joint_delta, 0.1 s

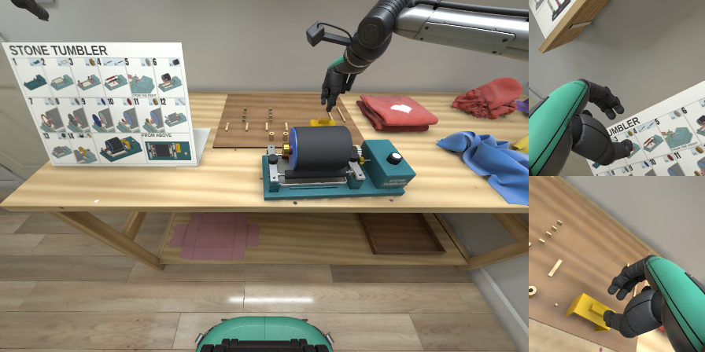R joints 122 41 -102 86 74 -66 53, 679 -178 131, 0 1 -100, 100 -7 0, 22, tips 15 28 124, 23 65 126, 6 65 125, -10 40 66, -22 39 60. L joints 145 76 -94 114 64 -73 49, 574 336 352, 48 9 -87, -86 -15 -49, 38, tips 15 -20 125, 24 -73 125, 6 -73 125, -10 -40 66, -21 -39 59. Torso joints 144. Base. Head 0 34. Camera 200 1 375, 65 0 -76, 0 -100 0

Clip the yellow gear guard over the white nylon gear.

R496500498503493502507501t500500500i500500500m500500500r500500500l500500500 L500501500500500500500499t500500500i500500500m500500500r500500500l500500500 B500500500
